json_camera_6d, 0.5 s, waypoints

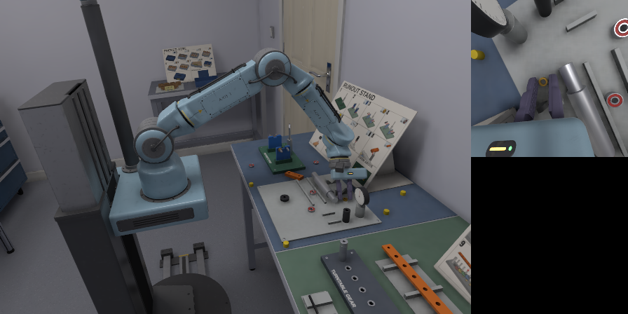R 341 125 987, 2 99 -13, -99 4 11, 19. Base. Camera 611, -8 -88 -46
{"arm": {"position": [0.341, 0.125, 0.987], "rotation": [-0.114, -0.124, -0.986, -0.993, 0.038, 0.110], "gripper": 0.019}, "base": [0.000, 0.000, 0.000]}

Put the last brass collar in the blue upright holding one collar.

{"arm": {"position": [0.341, 0.126, 0.987], "rotation": [-0.114, -0.124, -0.986, -0.993, 0.038, 0.110], "gripper": 0.006}, "base": [0.000, 0.000, 0.000]}
